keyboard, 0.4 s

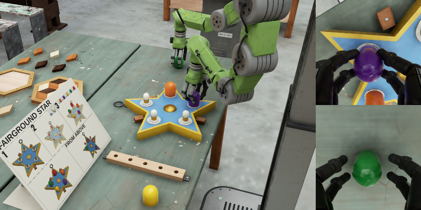R 118 905 1732, 0 100 0, -34 0 -94, 69, tips 18 -43 146, 18 42 146, -18 42 146, -18 -42 146. L 163 862 1305, 0 100 0, -74 0 -68, 29, tips 20 21 146, 18 -23 146, -18 -23 145, -18 24 146. Base. Camera 941, 0 57 82, 100 0 0

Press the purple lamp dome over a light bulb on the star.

R> x1 L> r7 w1 x15
